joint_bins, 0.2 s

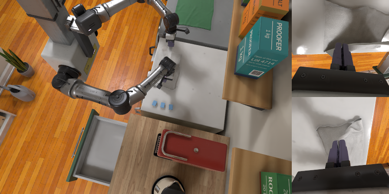R joints 104 13 -100 75 105 -87 -29, 588 -21 969, 0 0 -100, -100 0 0, 2. L joints 99 49 -90 96 99 -78 -132, 577 236 981, 17 -25 -95, -2 -97 25, 2. Torso joints 369. Base. Camera 598 -535 2036, -8 32 -94, 97 24 0

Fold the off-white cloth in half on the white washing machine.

117 119 126 103 122 131 116 3 111 115 134 85 153 126 94 1 128 128 128 128
